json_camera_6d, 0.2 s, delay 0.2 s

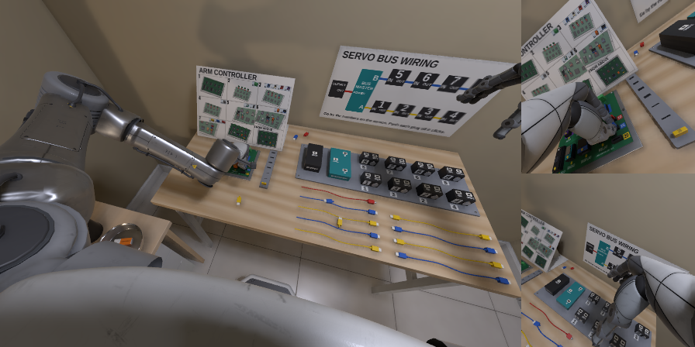R 486 -133 416, -29 53 79, 8 -81 58, 104, tips 9 -10 133, 25 112 135, 6 113 135, -11 113 131. L -66 -35 777, 3 53 85, -19 83 -52, 0, tips 17 -42 133, 18 -57 135, 7 -49 68, -11 -46 60. Base. Head 14 54. Camera 652, 0 -58 -81
{"right": {"position": [0.486, -0.133, 0.416], "rotation": [-0.953, -0.231, -0.198, 0.077, -0.813, 0.577], "gripper": 0.104, "thumb": [0.009, -0.010, 0.133], "index": [0.025, 0.112, 0.135], "middle": [0.006, 0.113, 0.135], "ring": [-0.011, 0.113, 0.131]}, "left": {"position": [-0.066, -0.035, 0.777], "rotation": [0.982, 0.147, -0.122, -0.189, 0.834, -0.518], "gripper": 0.000, "thumb": [0.017, -0.042, 0.133], "index": [0.018, -0.057, 0.135], "middle": [0.007, -0.049, 0.068], "ring": [-0.011, -0.046, 0.060]}, "base": [0.000, 0.000, 0.000], "head": [0.250, 0.950]}

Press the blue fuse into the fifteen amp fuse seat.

{"right": {"position": [0.486, -0.134, 0.417], "rotation": [-0.953, -0.231, -0.197, 0.077, -0.812, 0.578], "gripper": 0.104, "thumb": [0.009, -0.010, 0.133], "index": [0.025, 0.112, 0.135], "middle": [0.007, 0.113, 0.135], "ring": [-0.011, 0.113, 0.131]}, "left": {"position": [-0.067, -0.031, 0.782], "rotation": [0.982, 0.147, -0.123, -0.190, 0.829, -0.527], "gripper": 0.000, "thumb": [0.020, -0.061, 0.126], "index": [0.022, -0.037, 0.126], "middle": [0.007, -0.049, 0.068], "ring": [-0.011, -0.046, 0.060]}, "base": [0.000, 0.000, 0.000], "head": [0.252, 0.949]}
